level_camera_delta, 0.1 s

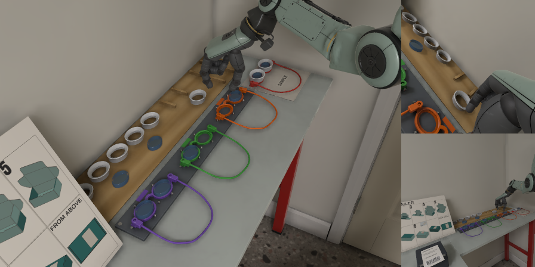R 54 621 909, 0 100 0, -98 0 19, 26, tips 20 25 149, 20 87 150, 8 53 89, -13 48 80. Base. Camera 1428, 0 66 75, 100 0 0

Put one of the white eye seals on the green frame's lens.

R467501501500493501505t500497500i500503500m500500500r500500500 B500500500
